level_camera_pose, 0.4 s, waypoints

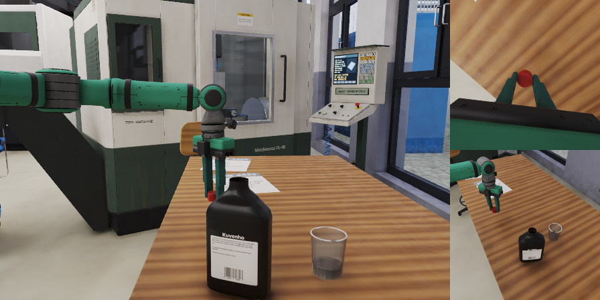R -31 304 988, 2 100 0, 67 -1 -74, 38. Camera 373, 0 17 98, 100 0 0
R492576497502600500567499426038

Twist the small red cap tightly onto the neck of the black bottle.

R494541489524597501584480450028
